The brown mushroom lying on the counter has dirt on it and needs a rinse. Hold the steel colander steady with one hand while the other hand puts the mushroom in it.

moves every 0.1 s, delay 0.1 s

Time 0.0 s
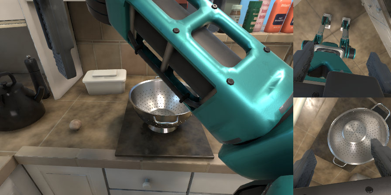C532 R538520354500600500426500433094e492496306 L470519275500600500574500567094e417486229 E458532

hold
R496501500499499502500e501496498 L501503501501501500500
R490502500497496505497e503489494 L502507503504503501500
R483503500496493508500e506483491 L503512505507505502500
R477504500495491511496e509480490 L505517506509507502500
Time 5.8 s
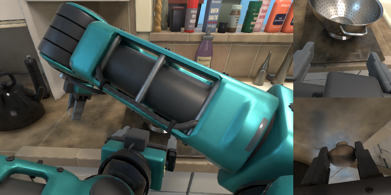C532 R438585353468591476561501421044e479515301 L503567309523541588597500475094e425511251 E458532

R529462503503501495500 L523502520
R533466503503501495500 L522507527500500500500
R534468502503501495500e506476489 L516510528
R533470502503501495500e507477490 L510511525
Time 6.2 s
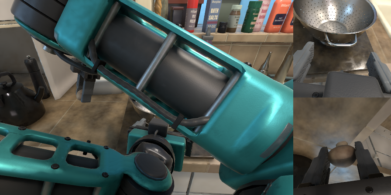C532 R450569354473594481560500420044e480504295 L513569318523541588597500474094e434514256 E458532

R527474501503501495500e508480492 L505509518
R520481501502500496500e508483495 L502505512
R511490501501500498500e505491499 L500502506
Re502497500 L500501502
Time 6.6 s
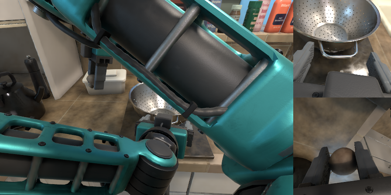C532 R461559355479597485559500419043e483495292 L515572326523540589597500475094e438518258 E458532

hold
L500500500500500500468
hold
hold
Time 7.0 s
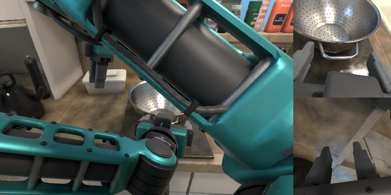C532 R461558355479597485559500419038e484494291 L515572326523540588597500474090e439518258 E458532

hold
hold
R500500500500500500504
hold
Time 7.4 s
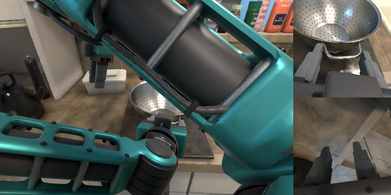C532 R461559355479597485559500419038e484494292 L515572326523540589597500475065e439518258 E458532

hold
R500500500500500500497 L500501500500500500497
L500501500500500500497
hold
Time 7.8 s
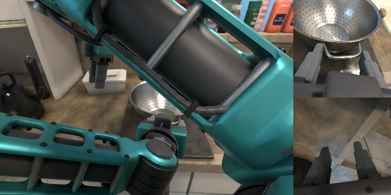C532 R461559355479597485559500419039e483494292 L515572326523540589597500475064e439518258 E458532

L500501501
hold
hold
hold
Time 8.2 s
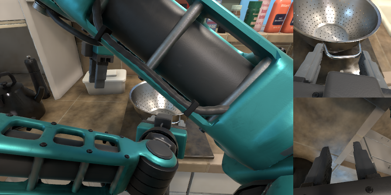C532 R461558355479597485559500419039e484494292 L515572326523540589597500475064e439518259 E458532

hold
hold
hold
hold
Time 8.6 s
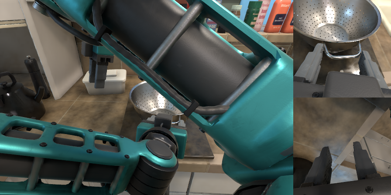C532 R461558355479597485559500419039e483494292 L515572326523540589597500475064e439518259 E458532

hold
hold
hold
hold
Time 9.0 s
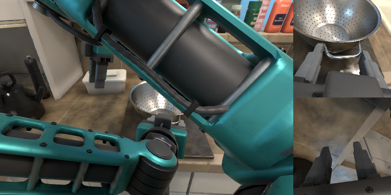C532 R461558355479597485559500419039e483494292 L515572326523540589597500475064e439518259 E458532

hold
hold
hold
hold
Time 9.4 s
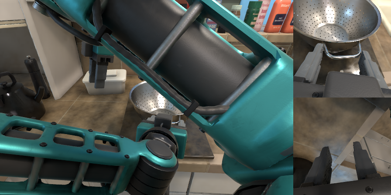C532 R461558355479597485559500419039e483494292 L515572326523540589597500475064e439518259 E458532

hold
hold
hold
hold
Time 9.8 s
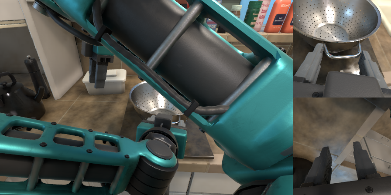C532 R461558355479597485559500419039e483494292 L515572326523540589597500475064e439518259 E458532

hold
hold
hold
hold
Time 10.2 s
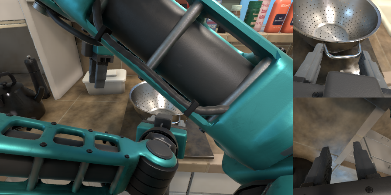C532 R461558355479597485559500419039e483494292 L515572326523540589597500475064e439518259 E458532

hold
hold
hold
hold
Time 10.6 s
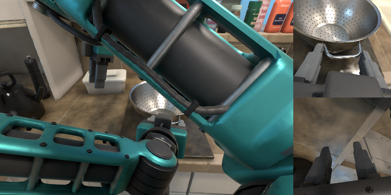C532 R461558355479597485559500419039e483494292 L515572326523540589597500475064e439518259 E458532

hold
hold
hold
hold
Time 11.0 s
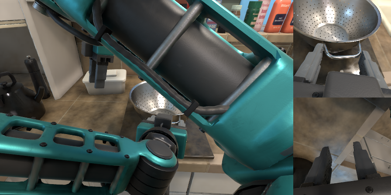C532 R461558355479597485559500419039e483494292 L515572326523540589597500475064e439518259 E458532

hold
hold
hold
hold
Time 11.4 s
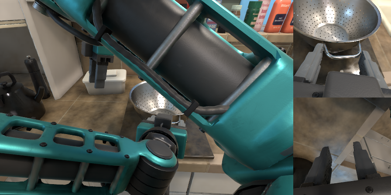C532 R461558355479597485559500419039e483494292 L515572326523540589597500475064e439518259 E458532

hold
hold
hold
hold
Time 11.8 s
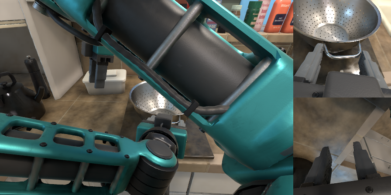C532 R461558355479597485559500419039e483494292 L515572326523540589597500475064e439518259 E458532

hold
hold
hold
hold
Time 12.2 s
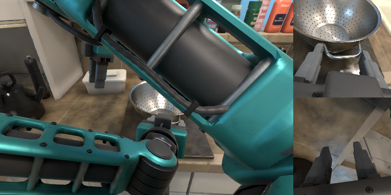C532 R461558355479597485559500419039e483494292 L515572326523540589597500475064e439518259 E458532

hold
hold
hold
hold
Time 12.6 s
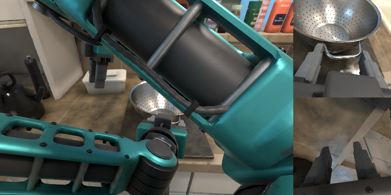C532 R461558355479597485559500419039e483494292 L515572326523540589597500475064e439518259 E458532

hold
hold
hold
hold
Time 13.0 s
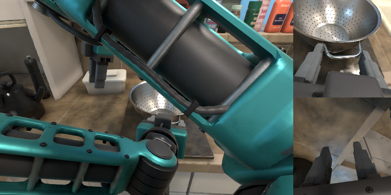C532 R461558355479597485559500419039e483494292 L515572326523540589597500475064e439518259 E458532

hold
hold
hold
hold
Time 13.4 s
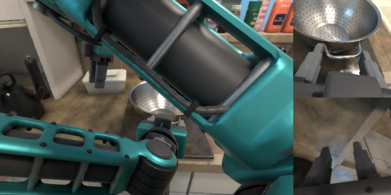C532 R461558355479597485559500419039e483494292 L515572326523540589597500475064e439518259 E458532

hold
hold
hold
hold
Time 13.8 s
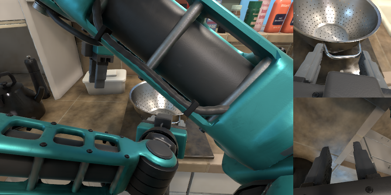C532 R461558355479597485559500419039e483494292 L515572326523540589597500475064e439518259 E458532

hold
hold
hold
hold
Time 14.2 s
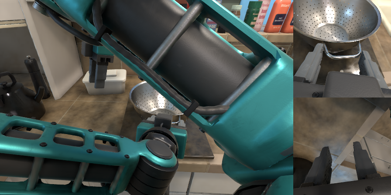C532 R461558355479597485559500419039e483494292 L515572326523540589597500475064e439518259 E458532

R502501503501500499540
R505501505502500497540
R507502506503500496540
R509502507503500496540
R509502507503500496540
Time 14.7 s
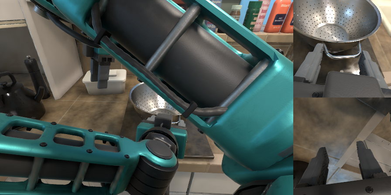C532 R463559357483598488559500419054e483495292 L515572326523540589597500475064e439518258 E458532

R506502506502500497500e502498501
R503502503501500498500e503497501
hold
hold
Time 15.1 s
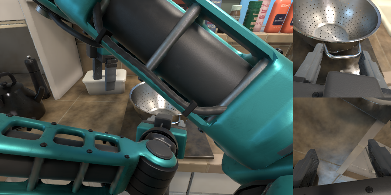C532 R466560359487599491559500419090e483495292 L515572326523540589597500475064e439518259 E458532

hold
E508506
E532523
E564546
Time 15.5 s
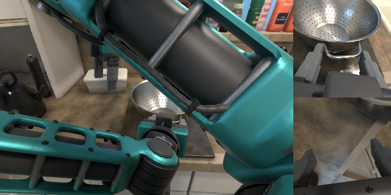C532 R469559360487599491557500418094e485494293 L517571325525540588596500473064e439517260 E459533

E596568
E615582
E617584
E601573
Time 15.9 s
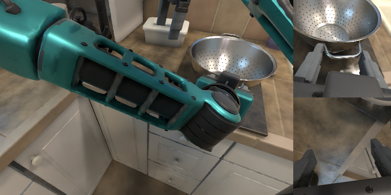C549 R526552364485599497520500402094e514486296 L557564313558540571578500437064e459510284 E482549

E570550
hold
hold
hold
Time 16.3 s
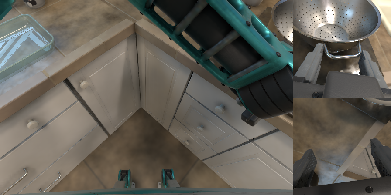C561 R566547354484599502490500400094e534481292 L580559296576540551555500417064e478505297 E500562

hold
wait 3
E493490
E476465
E454433
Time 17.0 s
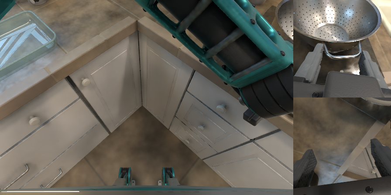C561 R566547354484599502490500400094e534481292 L580559296576540551555500417064e479505297 E500562

E438410
E434405
E446422
E467452
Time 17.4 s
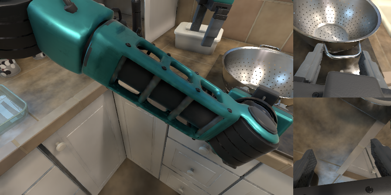C542 R536555360484599498513500401094e519489293 L563567308563540567573500431064e464513285 E487543

hold
hold
hold
hold
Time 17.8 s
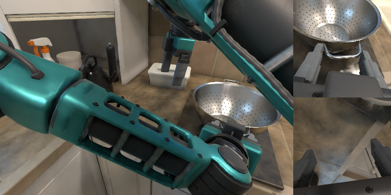C533 R520559362485599496524500403094e511494294 L553571313555540573580500440064e457517280 E480533

hold
hold
L501501501499500500530
hold
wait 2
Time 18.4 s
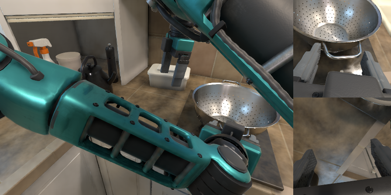C533 R520559362485599496524500403094e511494294 L553572313555541573580500440076e457517279 E480533

hold
hold
L498498497
L491493489
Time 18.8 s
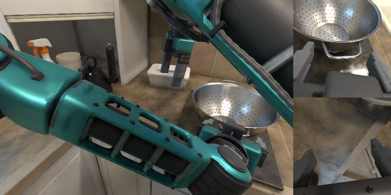C533 R520559362485599496524500403094e511494294 L553572313555541573580500440094e457517279 E480533

L482489482
L470488478499500501500
L460490478497500502500
R500500500 L452497484495500503500
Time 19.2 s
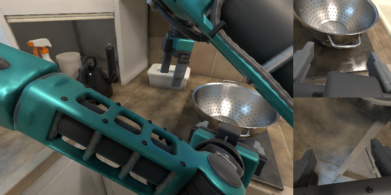C533 R520559362485599496524500403094e511494294 L545568306555542573580500440094e450513279 E480533

L448503491494500504500
L446505494494500505500
L449505493494500505500e455484482
L458503494495499504500e464485482
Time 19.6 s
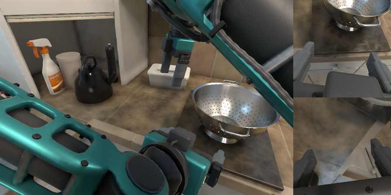C533 R520559362485599496524500403094e511494294 L523567300552550569580500440094e430507275 E480533

L469502497496499503500
L484502499
hold
hold
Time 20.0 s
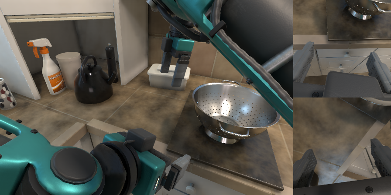C533 R520559362485599496524500403094e511494294 L510568299550556566580500440094e418502269 E480533

R512500500500500499500
R526500499501500499496
R539499499501500499500
R548499499500500498496
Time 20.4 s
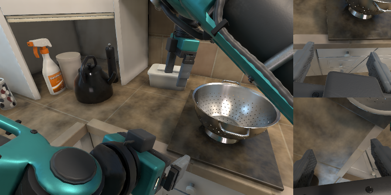C533 R526559362486599497524500403092e513493294 L510569299550556566580500440094e418502269 E480533

R553500500500500498500
R554501502500500498500e526495512
R554500501501500498500
R553500500501500498497
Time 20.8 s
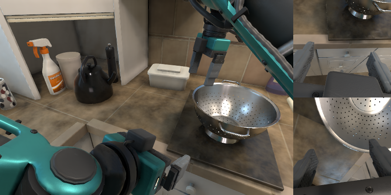C533 R548559362488599497524500403088e522491299 L510569299550556566580500440094e418502269 E480533

R554500499500501497507
R554501498 L501500500
R554500498501500498500 L506499502
R553498498501500498496e533499507 L512498503502500499500
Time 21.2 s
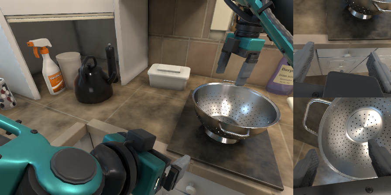C533 R572559361491600497524500403085e535491305 L510569299550556566580500440094e418502269 E480533

R553498498501500498500e535501507 L520497503503499498500
R553500499501500498494e536505507 L527497503503498498500
R553507500500500498500e537510508 L533498503504498498500
R552513500500500498500e538515508 L536498503504498497500
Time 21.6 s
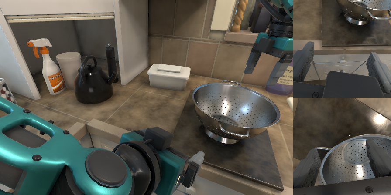C533 R596559361493600499524500403079e550492308 L518567300550553569581500441094e426504273 E480533

R548520499501500498500e536518507 L536497503504498497500
R543527499501500498497 L535496503504498497500
R536535500501500499507 L533496502504498497500
R529540501 L529497502504499498500
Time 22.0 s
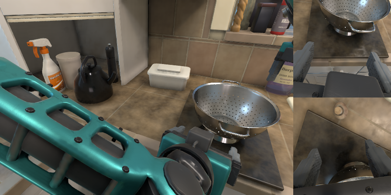C533 R617567360496600499524500403076e567500311 L534566301550546573583500444094e443508277 E480533

R521535500500500499500 L523498502503499498500
R513526499 L516498502502499498500
R505513500 L508499500
R502504500500500500503
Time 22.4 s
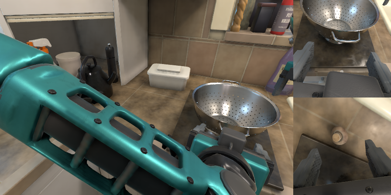C533 R627582360497600499524500403076e575511313 L544565302549541576584500446094e453510278 E480533

L500500500
R499500500500500500495
hold
R500499500
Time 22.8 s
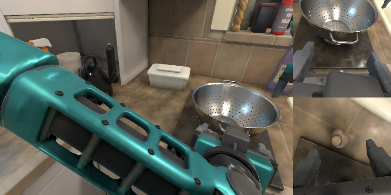C533 R627583360497600499524500403079e576512313 L545565302549541577584500446094e454510278 E480533

R500499500500500500505
R500500500500500500514
hold
R500501500500501500500 L501501501
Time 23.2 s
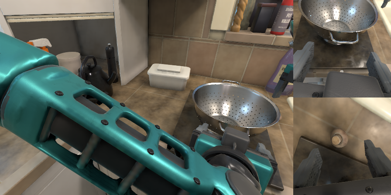C533 R627583360497600499524500403074e576511313 L545565302550541577584500446094e454510278 E480533

R500503500500504499500 L508504505501500500500
R499507501500508499497 L516508510501499500500e514513502
R499511502500513499497 L519511516e508532507
R498514502501517499500 L517512520e500546509
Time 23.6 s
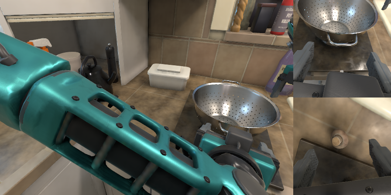C533 R627584361498600499518500402088e575512314 L549567305549540577584500446094e457513278 E480533

R497515501501517499497 L511510518e498541506
R497517501500516499497 L506506513e497528503
R499523501500513499500 L503503506e499514501
R500528501500509499497 Le500505500
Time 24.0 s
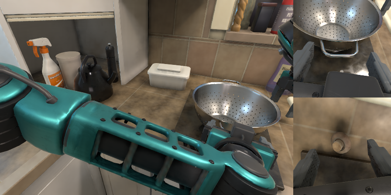C533 R626591361499600500492500400082e573516315 L554571312549541577584500447094e457529281 E480533

R501525500500506499500e502513502 L500500500
R500517500500503500497
R500508500500501500500
hold
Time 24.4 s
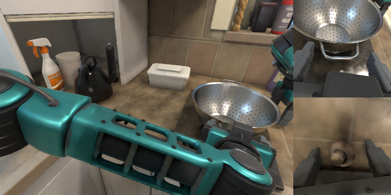C533 R626601361500600500482500402076e573521317 L554571313549540577585500447094e457530281 E480533

hold
R500499500500500500497 L500500500500500500497
hold
R500500500500500500497
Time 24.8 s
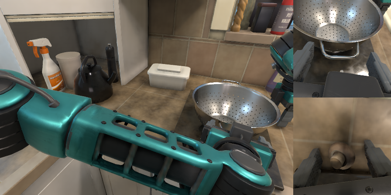C533 R626602361500600500482500402073e574522317 L554571313549540577584500447094e457530281 E480533

L500500500500500500497
R499500500500500500497 L500500500500500500497
hold
R500500500500500500497 L500500500500500500497
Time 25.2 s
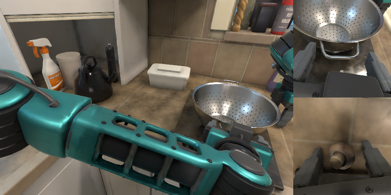C533 R626602361500600500482500402067e573522317 L554571313549540577585500447088e457530281 E480533

hold
R500500500500500500497 L500500500500500500497
R500500500
R500500500500500500497 L500500500500500500497
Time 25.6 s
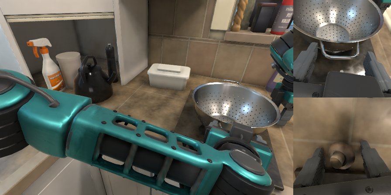C533 R626602361500600500482500402061e573522317 L554571313549541577585500447082e457530281 E480533

hold
R500500500500500500497 L500500500500500500497
hold
R500500500500500500497 L500500500500500500497
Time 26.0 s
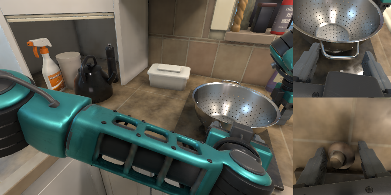C533 R626602361500600500482500402055e573522317 L554571313549541577585500447076e457530281 E480533

hold
R500500500500500500497 L500500500500500500497
hold
R500500500500500500497 L500500500500500500497
